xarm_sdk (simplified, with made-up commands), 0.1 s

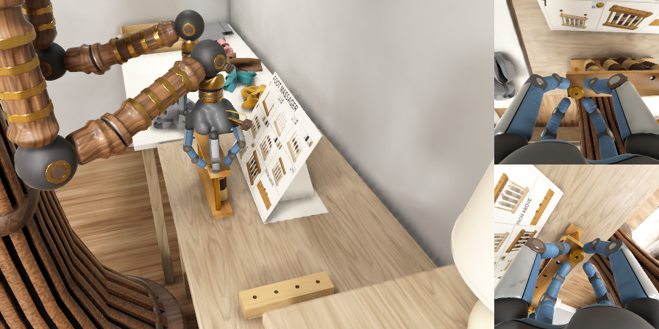R 432 -60 184, 0 0 -100, -99 15 0, 44, tips 0 -32 179, 31 0 179, 0 32 179, -32 0 179. L 434 199 183, 0 0 -100, 69 -72 0, 44, tips 0 32 179, 32 0 179, 0 -32 179, -32 0 179. Base. Camera 256 -1028 836, 22 80 -56, 96 -27 -2
right.set_servo_cartesian([432.2, -60.1, 184.2, 179.7, 0.0, -98.7])
right.set_gripper_position(193)
right.move_thumb(0.0, -32.0, 178.7)
right.move_index(31.1, -0.1, 179.1)
right.move_middle(0.3, 32.0, 179.3)
right.move_ring(-32.0, -0.2, 178.9)
left.set_servo_cartesian([433.5, 198.6, 183.2, -179.9, 0.1, 44.0])
left.set_gripper_position(190)
left.move_thumb(0.0, 31.7, 179.2)
left.move_index(32.0, 0.0, 178.8)
left.move_middle(0.5, -31.6, 178.8)
left.move_ring(-31.8, 0.4, 178.7)
base.move(0.0, 0.0, 0.0)

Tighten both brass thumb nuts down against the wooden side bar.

right.set_servo_cartesian([432.3, -60.5, 182.7, 180.0, 0.1, -79.9])
right.set_gripper_position(192)
right.move_thumb(0.0, -32.1, 178.7)
right.move_index(31.9, -0.1, 179.2)
right.move_middle(0.3, 32.4, 179.2)
right.move_ring(-32.1, -0.2, 178.9)
left.set_servo_cartesian([433.3, 198.6, 181.7, -179.8, 0.1, 61.1])
left.set_gripper_position(192)
left.move_thumb(0.0, 31.8, 179.2)
left.move_index(32.1, 0.0, 178.8)
left.move_middle(0.5, -32.2, 178.8)
left.move_ring(-31.2, 0.4, 178.7)
